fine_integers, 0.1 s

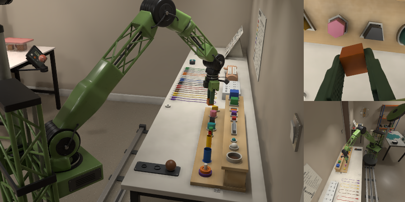R 922 -63 126, -1 0 -100, -50 -87 0, 31. Base. Camera -374 -1150 826, 58 72 -38, 78 -63 0
92226,-6276,12616,30341,-8133,-124,3057,0,0,0

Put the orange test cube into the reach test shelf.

93652,-10384,13916,29627,-10350,1,2085,-3,-4,-1
